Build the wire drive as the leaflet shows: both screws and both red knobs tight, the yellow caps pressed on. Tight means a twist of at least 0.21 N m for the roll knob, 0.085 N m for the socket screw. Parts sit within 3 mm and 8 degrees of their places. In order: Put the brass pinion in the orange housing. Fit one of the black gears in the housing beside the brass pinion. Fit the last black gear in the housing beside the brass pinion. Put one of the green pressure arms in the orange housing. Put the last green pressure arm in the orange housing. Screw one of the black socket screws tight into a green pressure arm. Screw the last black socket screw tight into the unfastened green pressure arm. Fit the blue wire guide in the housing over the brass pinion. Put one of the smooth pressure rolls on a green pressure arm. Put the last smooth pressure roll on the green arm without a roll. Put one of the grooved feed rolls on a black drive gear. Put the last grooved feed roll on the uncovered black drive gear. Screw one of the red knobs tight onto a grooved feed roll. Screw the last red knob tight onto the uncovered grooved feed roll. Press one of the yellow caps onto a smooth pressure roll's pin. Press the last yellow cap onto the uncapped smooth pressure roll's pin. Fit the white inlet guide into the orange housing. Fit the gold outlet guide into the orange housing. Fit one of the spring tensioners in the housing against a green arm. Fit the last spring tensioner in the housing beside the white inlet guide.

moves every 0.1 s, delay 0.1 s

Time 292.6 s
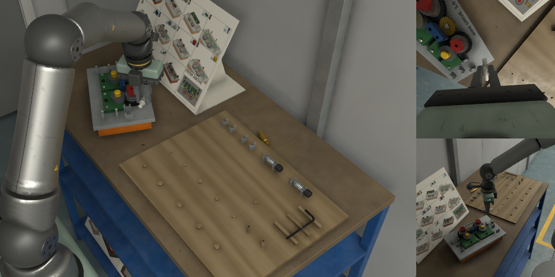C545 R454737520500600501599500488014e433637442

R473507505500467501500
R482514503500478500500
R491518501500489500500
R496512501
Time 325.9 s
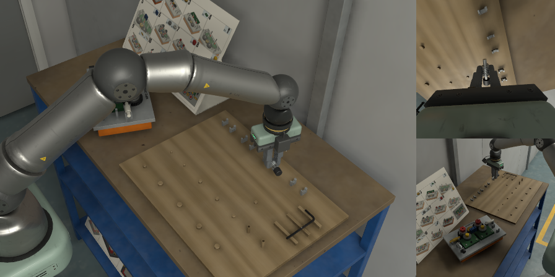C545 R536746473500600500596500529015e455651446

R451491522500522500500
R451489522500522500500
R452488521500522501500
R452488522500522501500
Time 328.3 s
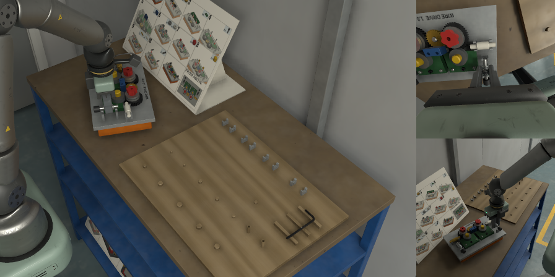C545 R433743518500600500523500403015e404628454

R500502500
R501504500
R500505500
R500505499
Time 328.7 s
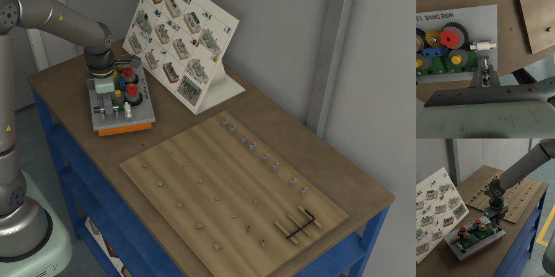C545 R434745518500600500523500403015e404628455

R500505500
R500505500
R500505500
R500505500
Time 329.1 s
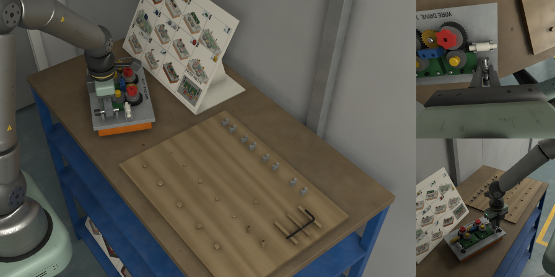C545 R433747518500600500523500403015e404629456

hold
hold
hold
R500500500500500500510
R500500500500500500507
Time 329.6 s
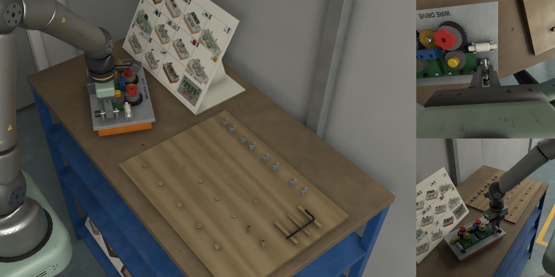C545 R433748518500600500523500403015e405629457

hold
hold
R500495500
R500486500
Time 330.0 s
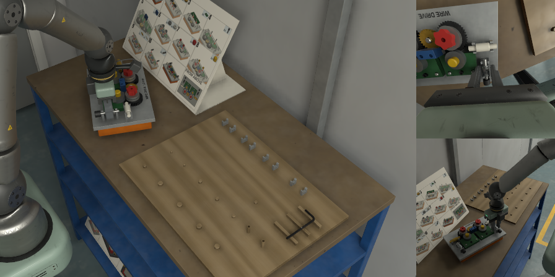C545 R433748518500600500523500403022e405629457

R500476501
R499467503
R497462505500500500540
R496460505500500500540
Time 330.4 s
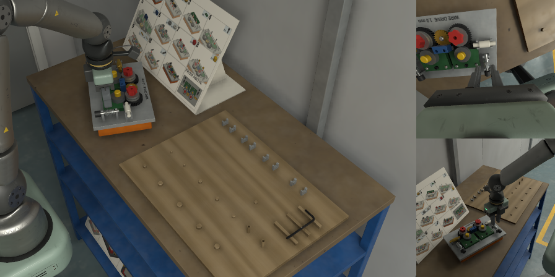C545 R433736519500600500523500403025e402627452

R496460507500500500540
R496460508
R496465507
R498474504
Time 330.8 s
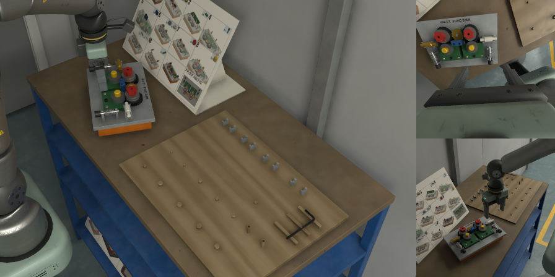C545 R431718522500600501523501403080e398625445

R499485502
hold
hold
R500500500
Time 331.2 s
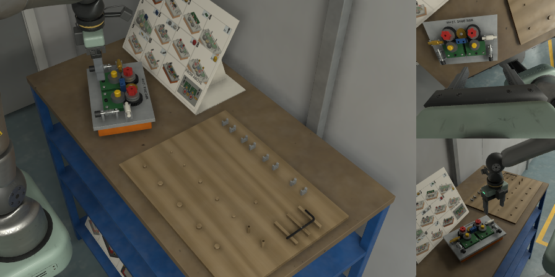C545 R431712523500600500523500403080e397625443

hold
hold
hold
hold
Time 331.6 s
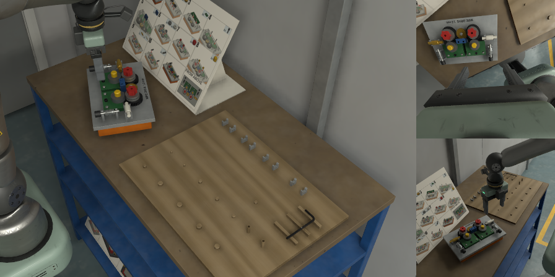C545 R431712523500600500523500403080e397625444

hold
hold
hold
hold
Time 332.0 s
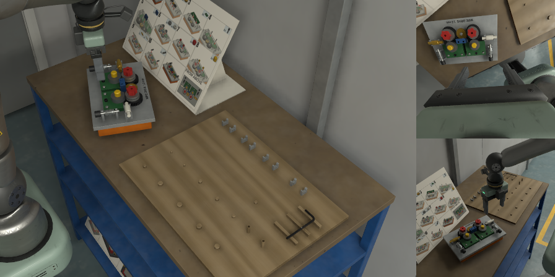C545 R431712523500600500523500403080e397625444

done
